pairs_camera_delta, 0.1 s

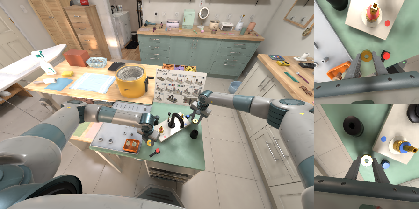R 297 126 877, 0 66 75, -73 -51 45, 39. L -51 258 759, 0 66 75, 88 35 -31, 37. Base. Head 10 48. Camera 777, 0 -67 -75

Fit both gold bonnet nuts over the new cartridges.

R: position x=-18 y=-45 z=-49 rotation rx=-0.1 ry=-4.7 rz=-5.2 grip=-39 | L: position x=+13 y=-53 z=-39 rotation rx=+0.0 ry=+2.3 rz=+2.6 grip=-10 | base forward=+0 left=+0 turn_left=+0.0
